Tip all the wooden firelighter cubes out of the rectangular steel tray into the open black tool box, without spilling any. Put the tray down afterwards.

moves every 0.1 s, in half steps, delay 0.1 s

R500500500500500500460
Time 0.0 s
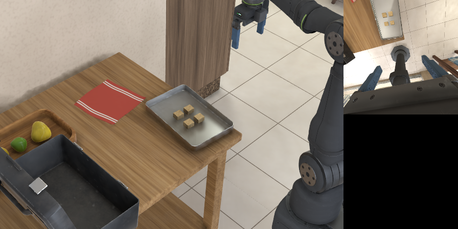C542 R559758622500600500572500570110

R496506500500500500460
R489514501499500498460
R478528504496502497460
R463546506496502497464
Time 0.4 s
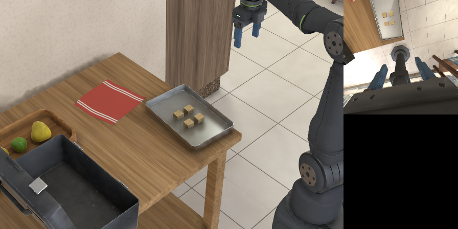C542 R557760622501600500572500569070

R451560508496502495500
R440572509496502495500
R436578510493504494500
R438580509493504494500
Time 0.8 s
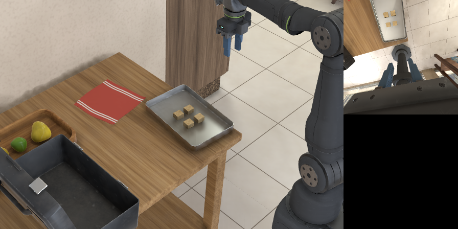C542 R546773623504600496573500568040

R436580510494502496500
R438578509496502495500
R436580510496504495500
R438580509494504496500
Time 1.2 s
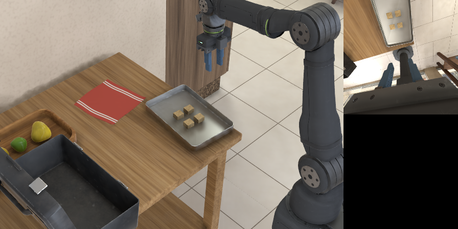C542 R535787625508599492575500567040

R438580509494502496500
R440580509493502494500
R438582509493504494500
R440582509494504496500
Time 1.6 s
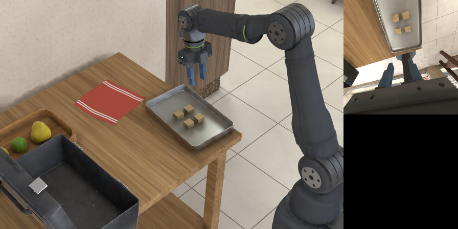C542 R522804627511598487576500565040

R442584508494504496500
R443586509494502496500
R444588509496502495500
R448586507496502495500
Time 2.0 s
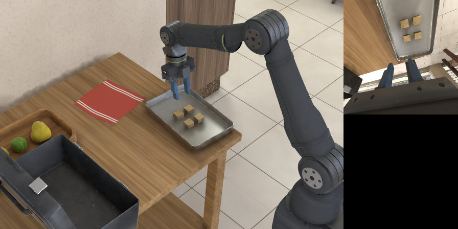C542 R508824629515597481578500563040

R454584506494504496500
R463576506495504498500
R475558503497502499500
R483540501
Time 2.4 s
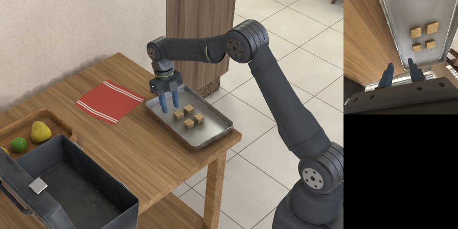C542 R499841631517596477579500561040

R492522502500500500500
hold
hold
hold
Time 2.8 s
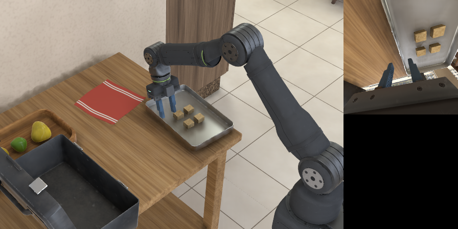C542 R498845631518596477579500561040

R500502500
R502514499
R501528497
R501548497
R501560497
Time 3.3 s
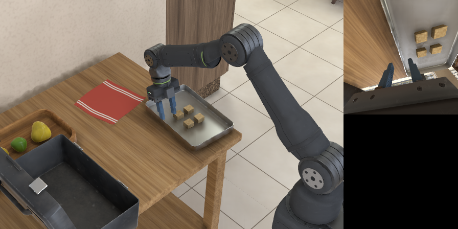C542 R498848631518596477579500561040

R502562499
R500552500
R500540500
R500522500
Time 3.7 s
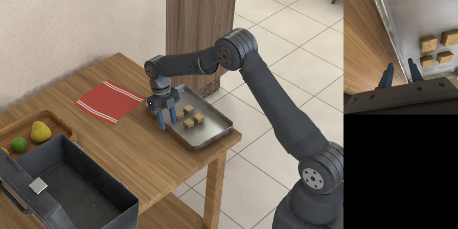C542 R498860630518596477579500561040

R500510500
hold
hold
hold
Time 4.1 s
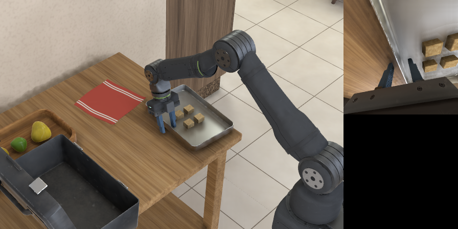C542 R498863630518596477579500561040

R500500500500500500460
hold
hold
hold
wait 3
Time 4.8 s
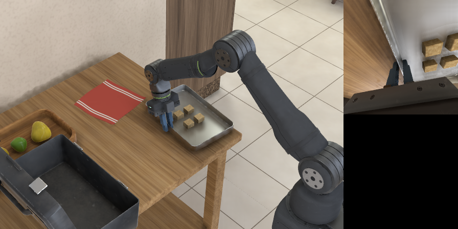C542 R498863630518596477579500561003

hold
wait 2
R499488498500500500500
R498474496500498500500
R493452490504494503500
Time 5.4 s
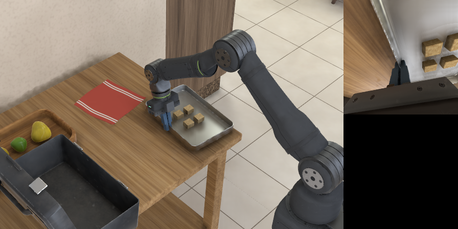C542 R498862630517596477579501561003

R486432480508488503500
R477416466511480504500
R471416456512476506500
R467420449513472509500
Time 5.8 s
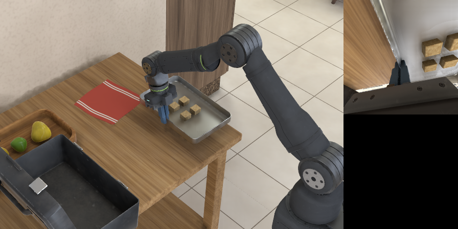C542 R494848625516597483572501570003

R464426448514472511500
R464430446513472514500
R461436445511472515500
R460440444511472515500
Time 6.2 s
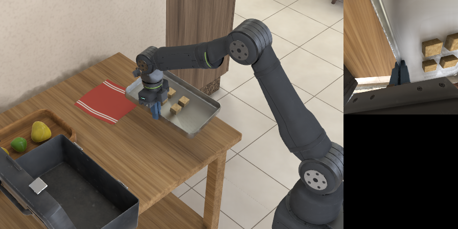C542 R487833614508600494556501583003

R458446445511472515500
R457446441510470517500
R457448441509470520500
R456450439509472520500
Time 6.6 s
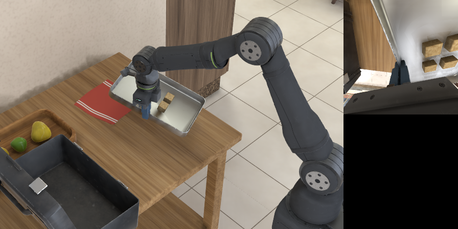C542 R479823603498600501539500592003

R457454441508472521500
R454456440506472522500
R456456439506472522500
R455458437506472522500
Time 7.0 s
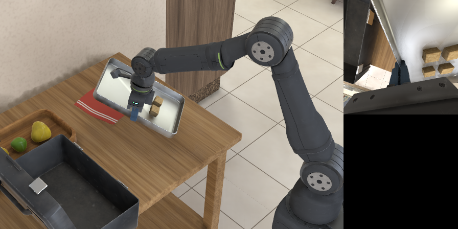C542 R468813589479598503516501599003

R455458437504472522500
R456460439501474521500
R460462444500474520500
R469470457501480515500
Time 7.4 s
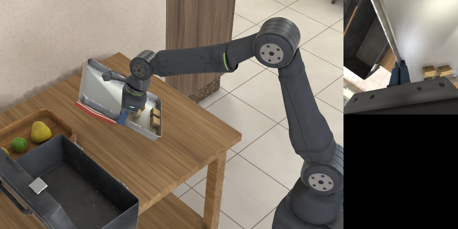C542 R459804576464593498496501600003

R480480472501488511500
R490488487
hold
R501498502504500503500
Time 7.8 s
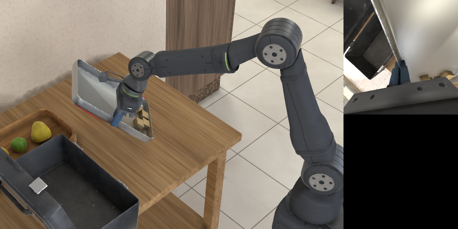C542 R455801570459591494488501599003

hold
hold
R494492492504496503500
R486486480502490508500
